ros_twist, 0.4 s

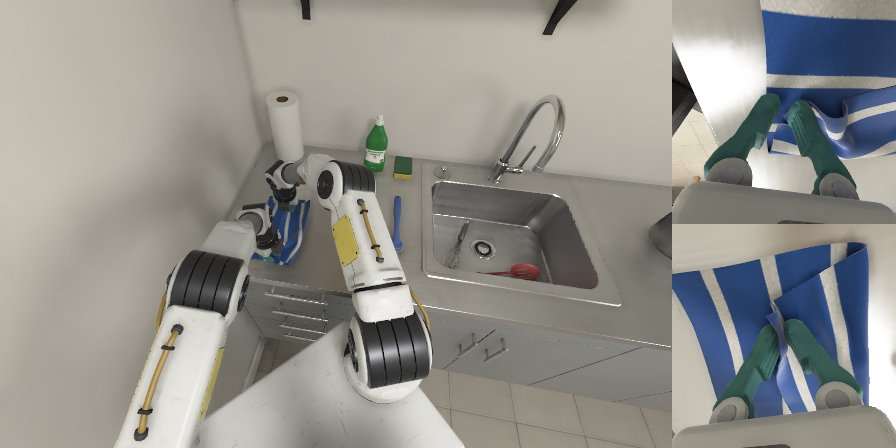R 617 -281 932, 20 -12 -97, -63 -78 -4, 1. L 484 -151 930, 5 -5 -100, 49 -87 7, 9. Camera 6 -45 1657, 50 -35 -79, -57 -82 0

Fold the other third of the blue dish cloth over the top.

right_twist: {linear: {x: 0.000, y: 0.000, z: 0.000}, angular: {x: 0.00, y: 0.00, z: 0.00}}
right_gripper: {position: 0.000}
left_twist: {linear: {x: 0.000, y: 0.000, z: 0.000}, angular: {x: 0.00, y: 0.00, z: 0.00}}
left_gripper: {position: 0.009}
